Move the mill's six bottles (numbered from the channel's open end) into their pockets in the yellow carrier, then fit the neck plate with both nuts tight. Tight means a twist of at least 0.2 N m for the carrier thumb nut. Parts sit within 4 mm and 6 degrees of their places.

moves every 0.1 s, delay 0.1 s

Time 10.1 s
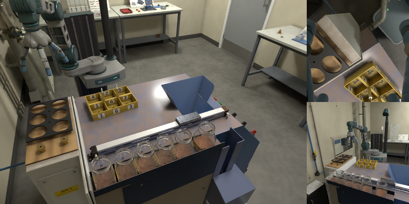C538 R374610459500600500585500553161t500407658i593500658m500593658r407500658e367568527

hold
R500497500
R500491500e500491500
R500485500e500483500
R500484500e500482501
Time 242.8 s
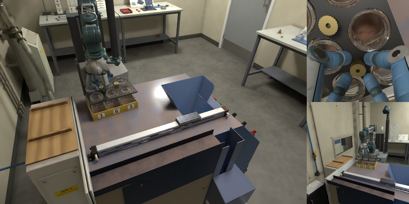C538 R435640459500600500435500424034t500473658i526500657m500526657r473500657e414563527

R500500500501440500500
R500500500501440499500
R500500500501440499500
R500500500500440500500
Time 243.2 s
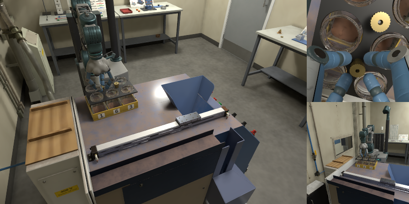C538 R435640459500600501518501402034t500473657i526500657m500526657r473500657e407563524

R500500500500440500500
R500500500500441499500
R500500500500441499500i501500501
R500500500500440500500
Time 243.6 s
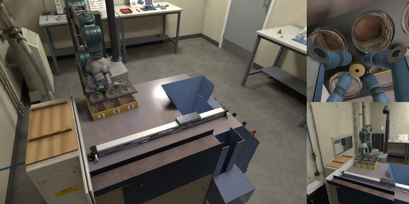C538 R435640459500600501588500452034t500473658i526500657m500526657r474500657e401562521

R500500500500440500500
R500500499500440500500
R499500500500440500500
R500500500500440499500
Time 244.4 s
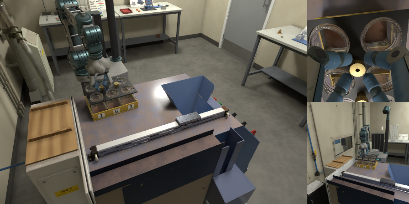C538 R435640459500600500529500596029t500476658i525500658m500524657r475500658e393561515

R500501500500477499500t500505496i491500494m500493495r507500495
Rt500512491i480500487m500481487r519500488
Rt500516491i475500485m500477486r523500486
R500499500500500500500t500512494i480500489m500482490r518500490
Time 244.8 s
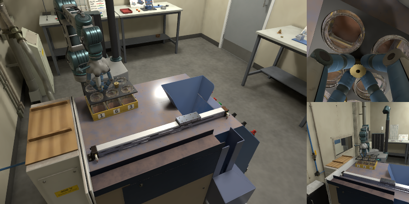C538 R435641459500600501487500599019t500481656i519500657m500519656r481500656e391561514

hold
Rm500482490
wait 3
R501498500
hold
Rt500513494i479500488m500480489r519500489
Rt500515492i476500486m500478487r522500487
Rt500517491i473500484m500475485r525500485
R501498500500504500500t500517490i472500482m500473483r526500484
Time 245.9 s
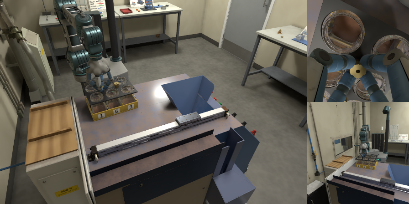C538 R435641459500600501487499599018t500481656i519500657m500519656r482500656e392561514

R501498500500524500500
R501498500500546500500
R501498500500557500500
R501498500500560501500
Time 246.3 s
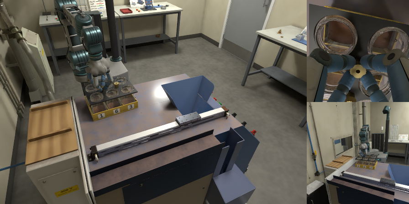C538 R435641459500600501531499595018t500482656i519500656m500519656r482500656e393561516

R501498500500560501500
R501498500500559500500
R501498500499559500500
R501498500500560501500
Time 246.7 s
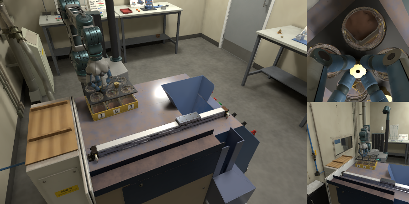C538 R435641459500600501588499547018t500481656i519500656m500518656r482500656e395562517

R501498500500560501500
R501498500500559500500
R501498501500559500500
R501498500500559500500
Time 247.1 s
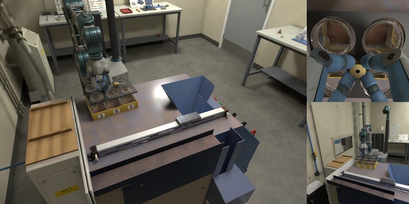C538 R435641459500600500593500462018t500481656i519500656m500518656r482500656e400562520

R501498500500559501500
R501498500500559501500
R501498500500560500500
R501498500500560500500
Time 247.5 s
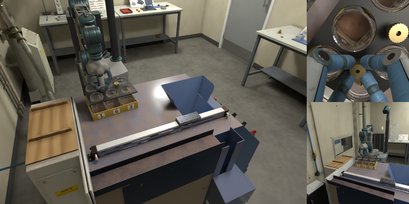C538 R435641459500600501531501405018t500481656i518500656m500518656r482500656e406563523

R501498500500559500500
R501497500500555501500
R501497500499535500500
R501498500499513500500
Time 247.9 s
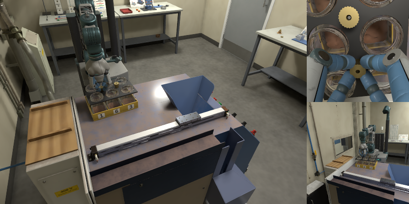C538 R435641459500600501448501414018t500481656i518500656m500518656r482500656e413563526

hold
hold
R501497500500513500500
R501497500500527500500
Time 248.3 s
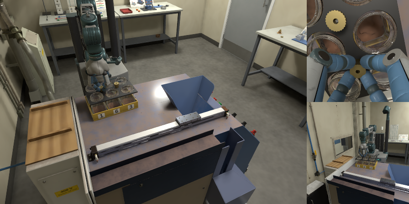C538 R435641459500600500439500421018t500482656i518500656m500518656r482500656e414563526

R501498500500533500500e506500502
R501498500500533500500
R501497500500533500500
R501497500500533500500
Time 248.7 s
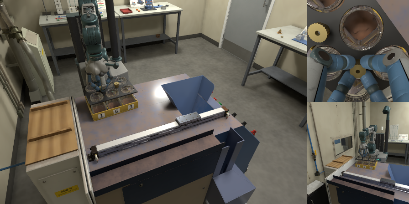C538 R435641459500600501411500454018t500482656i518500656m500518656r482500656e417563527

R501498500500533500500t500516492i473499483m501473483r526499484
R501498500500534500500i472499483m501473483r526499483
R501498500500534500500
R500500500500494500500
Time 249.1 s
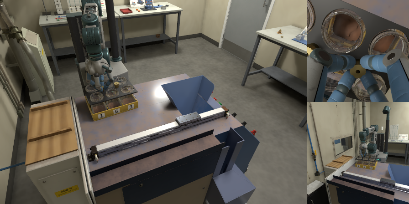C538 R435641459500600501400500500018t500481656i518500656m500519656r481500656e421563528

hold
hold
hold
hold
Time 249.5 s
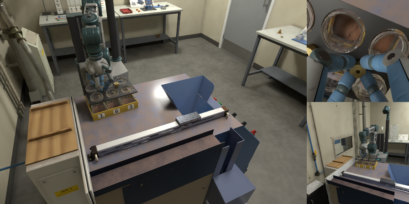C538 R435641459500600501400500495018t500482656i518500656m500518656r481500656e420563528

R500500500500508500500i473499483m501473483r527499484
R501500500500514500500i473499483m501473483r527499484
R501500500500511500500t500514493i476499485m501476485r523499486
Rt500515492i474499484m501474483r525499484
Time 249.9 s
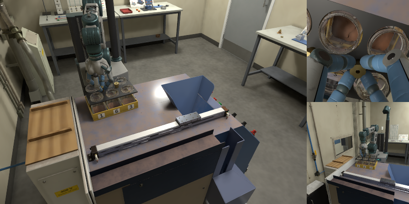C538 R435641459500600501400500505018t500482656i518500656m500519656r481500656e421563528

Rt500516492i473499483m501473483r527499483
Ri473499483m501473483r527499483
Ri473499483m501473483r527499483
Rt500508496i485499492m500485492r514499492
Rt500500499i501500500m500501500r499500500
Rt500498500i502500500m500502500r498500500
R500500500t500496500i504500500m500504500r496500500
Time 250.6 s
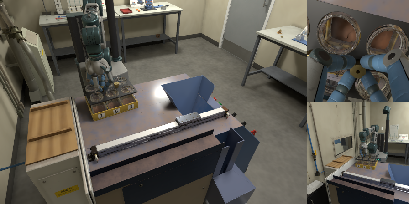C538 R435641459500600501400500508020t500481656i519500656m500520656r480500656e422562528

Rt500492501i508500500m500507500r493500500
Rt500492501i508500500m500508500r492500500
Ri508500501m500506501r494500501
R500500500t500496501i507500502r494500502
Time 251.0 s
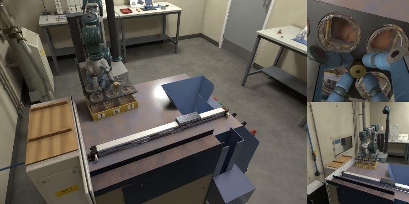C538 R435641459500600501400500509033t500474656i524500656m500526656r475500656e422562528

Rt500496501i507500502m500504501r494500502
Rt500496502i507500502m500504502r493500502
Rt500496502i507500502m500504502r493500502
Rt500496502i507500503m500504502
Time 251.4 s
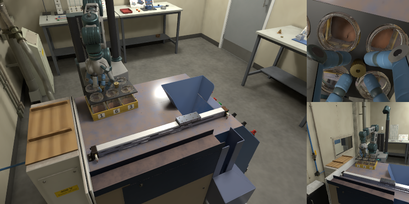C538 R435640459500600501400500509037t500472656i527500656m500528657r473500656e422563528

Ri507500503m500505502r493500503
R500501500t500494502i509500503m500506502r492500503
R500495500m500506501r492500502
R500487500i509500502m500506501r492500502
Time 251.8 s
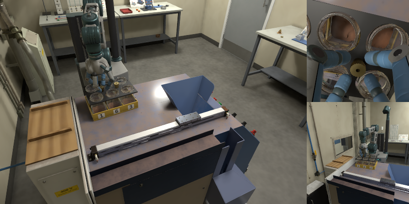C538 R435640459500600501400500509039t500471658i529500657m500529658r471500657e422563528

R500471501t500499500i504500501m500500499r497500501
R498457504t500497499i503500499m500503499r497500499
R497456506t500485498i512500498m500515499r487500498
R496462507t500474499i524500499m500527500r475500499
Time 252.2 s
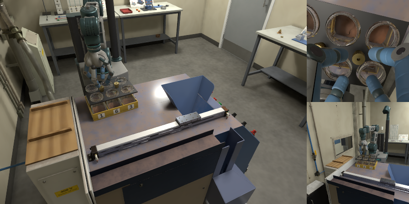C538 R434628459500600500400500509049t500466658i536500659m500533658r464500659e421563530

R496467508t500469500i530500500m500532500r469500500e504500503
R497474507t500479500i523500500
R499482505r488500499
R498491502i505500499
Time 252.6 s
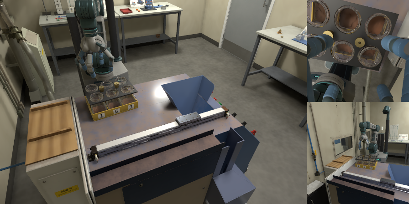C538 R433614463501600500400501509112t500434658i565500658m500565658r435500658e422563532

hold
Rr499500500
hold
hold
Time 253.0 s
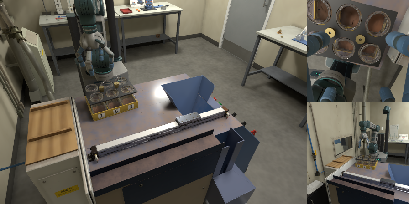C538 R433612463500600501400500509119t500431658i569500657m500569658r431500657e422563532

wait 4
R500501500
hold
hold
hold
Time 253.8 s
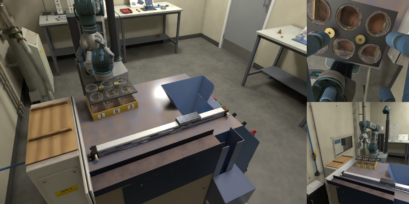C538 R433612463500600501400500509119t500431658i569500657m500569658r430500658e422563532

hold
hold
hold
hold
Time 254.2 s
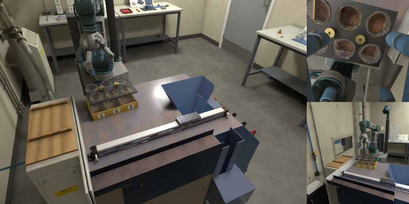C538 R433612463500600501400500509119t500431658i569500657m500569658r430500658e422563532

hold
hold
hold
hold
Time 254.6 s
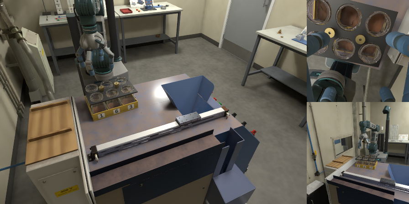C538 R433612463500600501400500509119t500431658i570500657m500569658r430500658e422563532

done
